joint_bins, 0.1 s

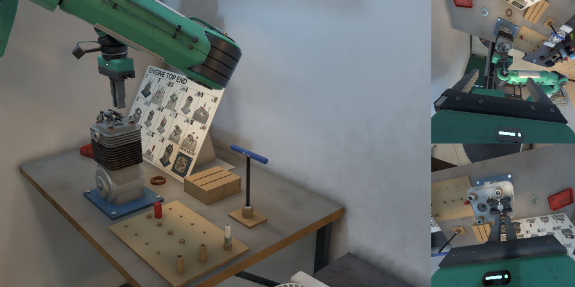R joints 53 31 -77 118 59 -98 96, 431 -78 256, 0 0 -100, 24 97 0, 11. L joints 112 -3 -119 51 -27 103 -135, 603 -60 558, -55 -7 -83, -1 -100 9, 110. Torso joints 820. Base. Camera -347 -987 610, 74 56 -38, 60 -80 -1

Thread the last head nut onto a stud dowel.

127 128 127 127 127 129 127 19 128 128 128 128 128 128 128 255 128 128 128 128
